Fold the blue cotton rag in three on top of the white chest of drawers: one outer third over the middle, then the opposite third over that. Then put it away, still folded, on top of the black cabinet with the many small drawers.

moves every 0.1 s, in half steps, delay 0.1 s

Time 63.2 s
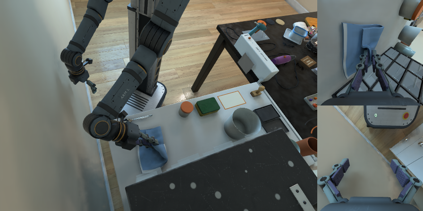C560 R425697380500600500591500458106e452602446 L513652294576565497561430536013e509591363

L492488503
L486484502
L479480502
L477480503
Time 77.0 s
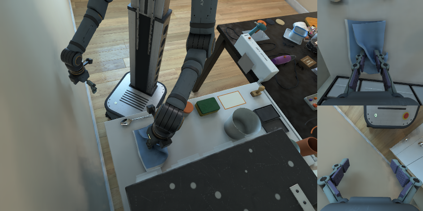C560 R425697380500600500591500458106e452602446 L515654294494600497590507542027e550598371

L494502499499500502503
L494502499
L494502499500500500504
L492502499
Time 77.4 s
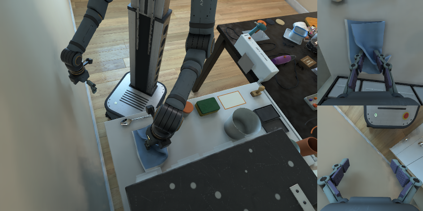C560 R425697380500600500591500458106e452602446 L514654294493600497590508542034e550598371

hold
L496500500499500502497
hold
L499500502500500500509
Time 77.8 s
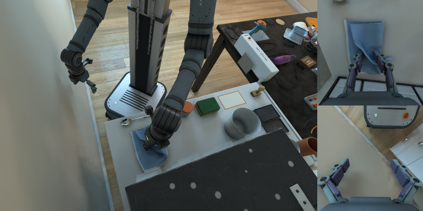C560 R425697380500600500591500458106e452602446 L514655293493600497590508542034e549598370

hold
hold
hold
hold
L499500502499500502505
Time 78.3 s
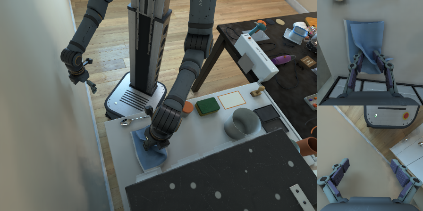C560 R425697380500600500591500458106e452602446 L514655293493600498590507542036e549598370

L496500500
L494500499500500500503
L492500499
L492500499498500499504
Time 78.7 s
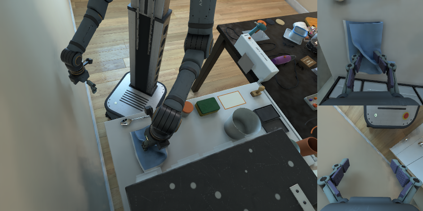C560 R425697380500600500591500458106e452602446 L513655293493600498590508542045e548598370

L494500499
L494500499499500502504
L494500499
L493502497500500500503
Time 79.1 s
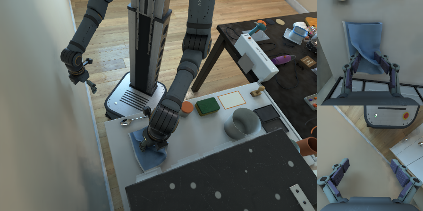C560 R425697380500600500591500458106e452602446 L512655293493600497590508542055e547598370

L493502497
L494502499500500500504
L494500499
L496500500
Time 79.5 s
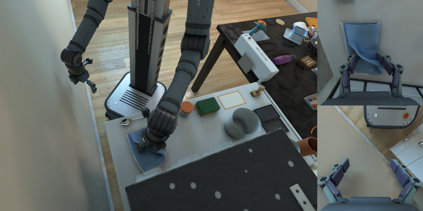C560 R425697380500600500591500458106e452602446 L511656292493600497590507542066e545598369

L496500500
hold
hold
hold
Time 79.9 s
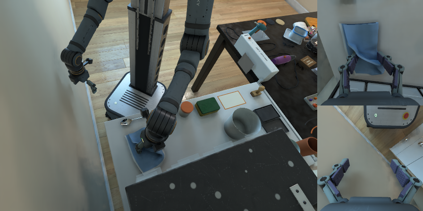C560 R425697380500600500591500458106e452602446 L510656292493600497590508542065e545598369

L499498502498500499505
L497500501
L494502499500500500511
L492502499
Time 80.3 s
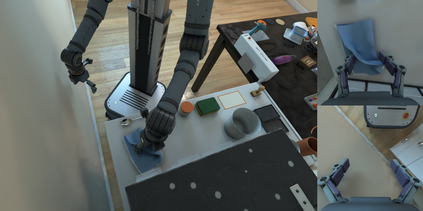C560 R425697380500600500591500458106e452602446 L510656292493600497590508542075e544598369

L490500498500500500504
L490502498
L490504498500500500506
L492506499
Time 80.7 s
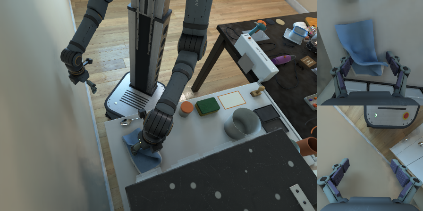C560 R425697379500600500591500458106e452602446 L508657291493600497590507542088e543598368

L490504498500500500506
L490504498
L490504498
L494504499
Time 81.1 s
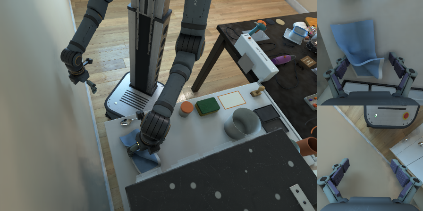C560 R425697380500600500591500458106e452602446 L506658290493600498590507542098e540598367

hold
hold
L494494504496490505493
L490488507495480506485
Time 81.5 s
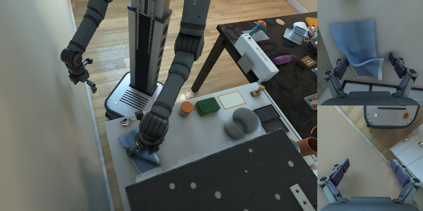C560 R425697380500600500591500458106e452602446 L506658290494600498590507542099e539598367

L489486510494472508500
L488486512496472509484
L489490510494470508500
L488490508494470508491
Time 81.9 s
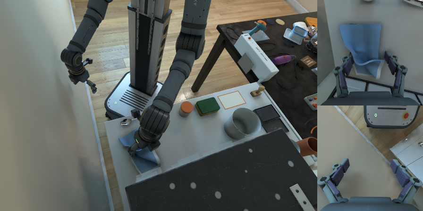C560 R425697380500600500591500458106e452602446 L504656291490599493582512556076e541599370

L489488506494470508500
L489488506494472508493
L490488507492472507500
L490490507492472507494
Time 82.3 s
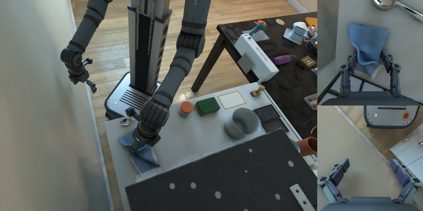C560 R425697380500600500591500458106e452602446 L502654292487598487570518569063e542600373

L491490505493470506500
L490488502493470506492
L491488500493472506500
L491490500491472505493
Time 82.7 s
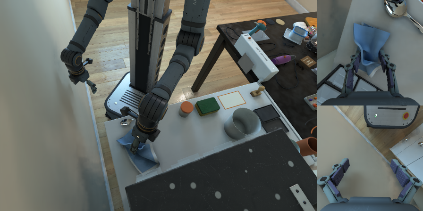C560 R425697380500600500591500458106e452602446 L501653292487597480555524580047e542601377

L491490500491472505500
L493490501492472503494
L494488499492472503500
L494490499492472503494
